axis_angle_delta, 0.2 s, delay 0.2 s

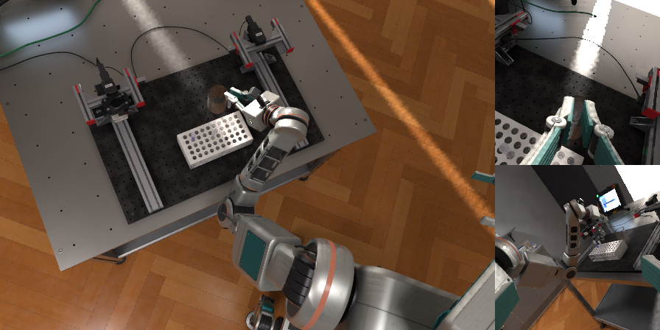R 428 -106 350, -7 100 -7, 92 4 -39, 144. L 510 624 220, 37 70 -60, 88 -47 0, 12. Camera -19 539 1300, 30 -3 -95, 33 -93 13

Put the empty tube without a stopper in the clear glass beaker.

right position: 0.0 0.0 0.0; rotation: -0.60 -0.80 -0.05 0.1
left position: 4.3 5.0 -0.4; rotation: -0.96 0.29 0.06 2.0; gripper: 0.9
